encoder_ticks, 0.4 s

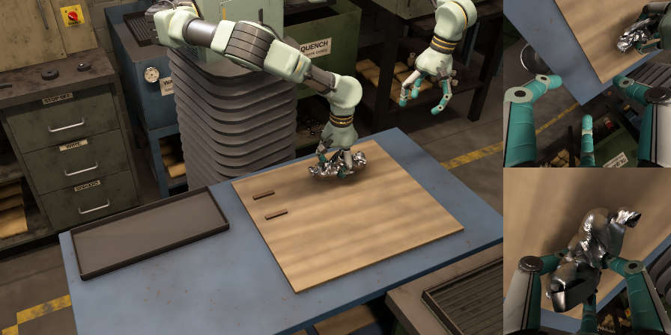R joints 103 -3 -129 85 -87 63 71, 485 41 31, 0 0 -100, -98 19 0, 28, tips 0 -31 147, 12 13 143, -12 13 143. L joints 102 48 -100 85 -100 100 -96, 537 269 181, -5 -25 -97, -18 -95 26, 84, tips 0 50 147, 43 -25 147, -43 -25 147. Torso joints 378. Camera 1253 -711 921, -65 40 -64, 55 83 -4
3222,2018,584,3020,1054,2760,2855,28,0,-31,147,12,13,143,-12,13,143,3205,2595,912,3019,915,3185,954,84,0,50,147,43,-25,147,-43,-25,147,378

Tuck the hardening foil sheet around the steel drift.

3235,2023,590,3029,1059,2768,2851,15,0,-21,144,15,8,143,-14,8,144,3205,2595,912,3021,915,3185,956,84,0,50,147,43,-25,147,-44,-25,147,379
